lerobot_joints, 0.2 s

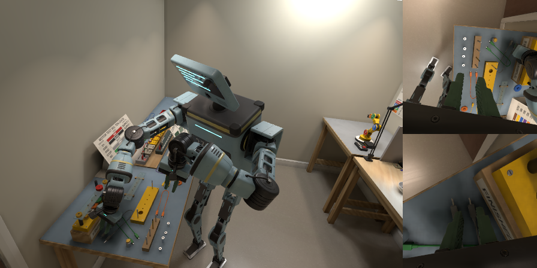R joints 96 14 -110 54 75 -59 -146, 647 -164 55, 29 -12 -95, 26 -94 20, 22. L joints 109 30 -70 102 94 -100 -84, 469 94 374, 9 -16 -98, 40 -90 18, 21. Torso joints 475. Base. Camera 915 578 995, -68 -54 -49, -65 75 8
{"right_j1.pos": 95.8, "right_j2.pos": 13.5, "right_j3.pos": -110.1, "right_j4.pos": 54.2, "right_j5.pos": 75.0, "right_j6.pos": -58.6, "right_j7.pos": -146.2, "right_grip.pos": 20, "left_j1.pos": 108.7, "left_j2.pos": 29.9, "left_j3.pos": -70.3, "left_j4.pos": 102.0, "left_j5.pos": 93.5, "left_j6.pos": -99.6, "left_j7.pos": -83.5, "left_grip.pos": 19, "t1.pos": 474.9, "forward.pos": 0.0, "left.pos": 0.0, "turn_left.pos": 0.0}

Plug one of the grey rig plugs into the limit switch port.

{"right_j1.pos": 92.6, "right_j2.pos": 9.8, "right_j3.pos": -109.0, "right_j4.pos": 44.6, "right_j5.pos": 76.1, "right_j6.pos": -56.5, "right_j7.pos": -151.7, "right_grip.pos": 20, "left_j1.pos": 108.7, "left_j2.pos": 29.9, "left_j3.pos": -70.3, "left_j4.pos": 102.0, "left_j5.pos": 93.5, "left_j6.pos": -99.6, "left_j7.pos": -83.5, "left_grip.pos": 19, "t1.pos": 474.9, "forward.pos": 0.0, "left.pos": 0.0, "turn_left.pos": 0.0}
